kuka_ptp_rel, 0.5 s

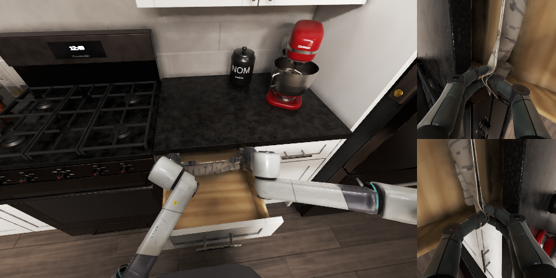R joints 49 58 -84 122 9 -62 84, 550 -214 884, 67 3 -74, 74 -3 67, 0, tips 0 -8 145, 12 3 147, -12 6 147. L joints 7 0 -37 108 -21 -75 38, 552 64 885, 67 -4 -74, -74 -3 -67, 0, tips 0 7 146, 12 -4 147, -12 -4 147. Torso joints 305. Camera 114 -12 1483, 68 -9 -73, -12 -99 1

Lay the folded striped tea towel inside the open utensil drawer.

R: PTP_REL {A1 0.15, A2 0.69, A3 -2.86, A4 2.16, A5 11.08, A6 -2.68, A7 -3.00}
R: GRIP(0.5)
L: PTP_REL {A1 -3.73, A2 -0.92, A3 0.76, A4 1.29, A5 5.33, A6 -8.18, A7 -2.70}
